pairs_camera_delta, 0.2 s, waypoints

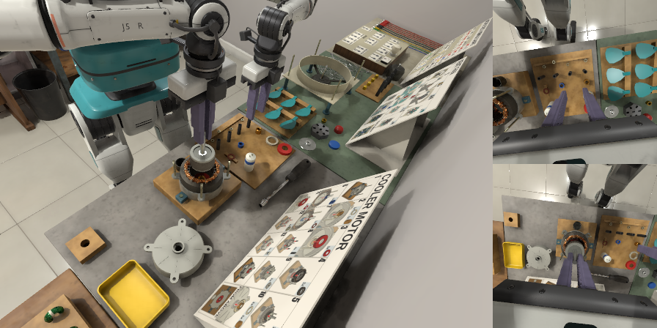R -97 -64 620, -14 63 76, 66 -52 55, 11. L 28 -158 834, -13 63 77, 64 -54 55, 40. Base. Camera 654, 13 -63 -76

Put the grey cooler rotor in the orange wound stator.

R: position x=-3 y=+11 z=+15 rotation rx=+0.0 ry=+0.0 rz=-0.1 grip=-11 | L: position x=+0 y=+0 z=+0 | base forward=+0 left=+0 turn_left=+0.0
